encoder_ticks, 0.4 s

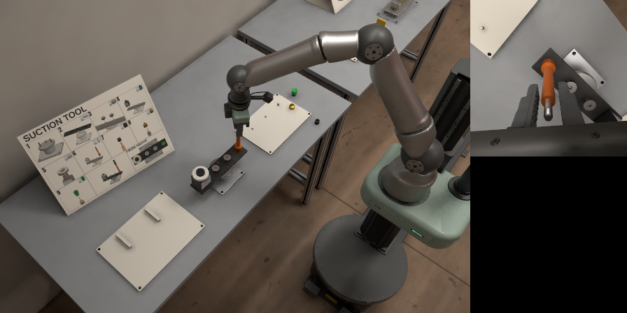R joints 84 33 28 91 -17 61 -11, 281 -498 175, 0 0 -100, 65 76 0, 23. Torso joints 493. Base. Camera 971 69 1249, -45 -38 -81, -66 75 1
3006,2426,2370,3078,1852,2739,1925,23,493,0,0,2048

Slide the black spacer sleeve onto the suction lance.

3008,2414,2372,3072,1859,2754,1920,23,493,0,0,2048
